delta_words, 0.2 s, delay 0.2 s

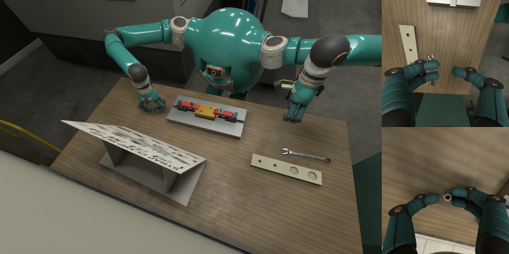R -245 657 528, 0 100 0, 100 0 3, 21, tips 0 -20 130, 12 18 131, -12 19 131. L 292 498 355, 0 100 0, 32 1 95, 22, tips 0 20 130, 12 -18 130, -12 -19 130. Base. Camera 660, -8 84 54, 100 9 0

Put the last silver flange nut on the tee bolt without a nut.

R right 0 close 11t500504500i500492500m500492500 L open 1t500500500i500500500m500500500 B500500500
